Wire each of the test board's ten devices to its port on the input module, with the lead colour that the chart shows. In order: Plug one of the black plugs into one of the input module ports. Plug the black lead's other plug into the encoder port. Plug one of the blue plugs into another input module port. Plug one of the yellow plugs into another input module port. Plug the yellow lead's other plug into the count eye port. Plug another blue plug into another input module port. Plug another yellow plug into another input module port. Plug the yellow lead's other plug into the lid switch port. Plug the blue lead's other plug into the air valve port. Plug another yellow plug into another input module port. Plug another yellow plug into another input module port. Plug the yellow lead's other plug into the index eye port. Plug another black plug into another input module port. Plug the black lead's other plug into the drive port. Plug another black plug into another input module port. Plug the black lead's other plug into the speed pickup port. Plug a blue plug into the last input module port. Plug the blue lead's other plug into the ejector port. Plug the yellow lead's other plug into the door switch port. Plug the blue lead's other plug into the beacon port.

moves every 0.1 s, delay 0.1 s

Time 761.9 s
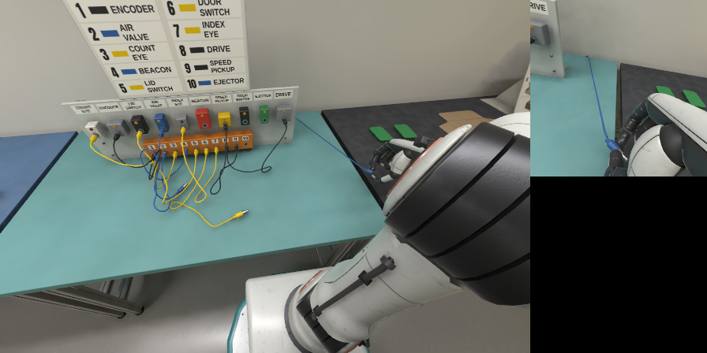C549 R592628361462592500513505599000t528554654i526580657m509564589r486561579l468559572e539533268 E492549

Rt498507497i503488494
R500500500500499500500t499505498i501494498l501500500
hold
Rt498501502i499501502m500498517r500496515l502496513
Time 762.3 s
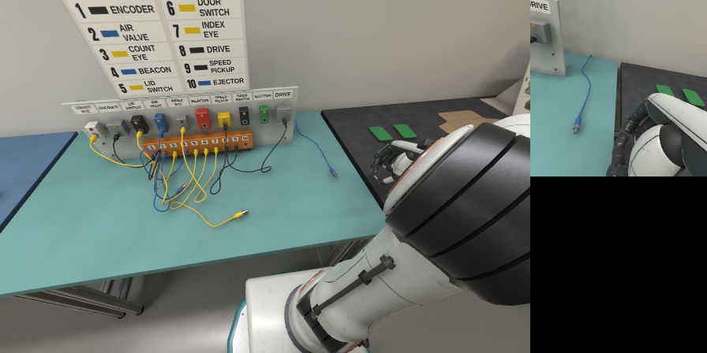C549 R593628360462592500512505599000t526557653i527573655m509564589r486561579l469559572e539533268 E492549

R500499500t499502502
Rt499503501i500500501
R500499500500501500500t500502499i501496499m499501503r500500502l500500502
Rt500505496i501492496m500500496r500501496l500501497
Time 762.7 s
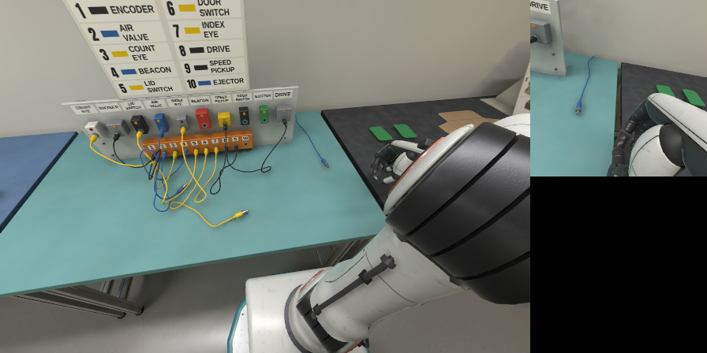C549 R593628360462592500513505599000t525558655i527575657m509561605r486557594l470555585e540533268 E492549

Rt501509495i502489494r500500496l501500496
Rm500500495r500500496l501501496
Rm500500495r500500496l501501496
Rr500501496
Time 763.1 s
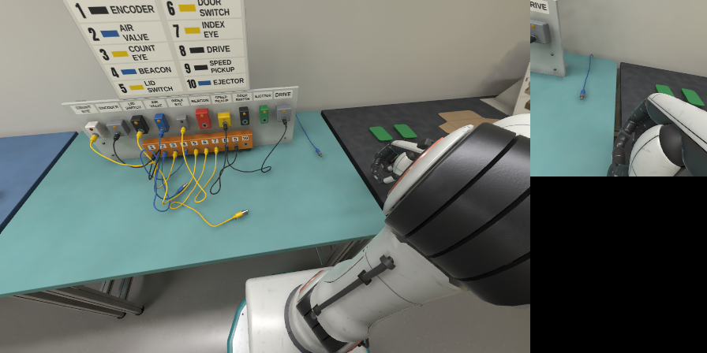C549 R593628360462592500513505599000t525558654i527573657m509562599r486557588l470556580e539533268 E492549

Rm500500496r500501496l500501497
Rm500500496r500501496l500501497
Rm500500496r500501496l500501497
Rm500500496r500501496l500501497
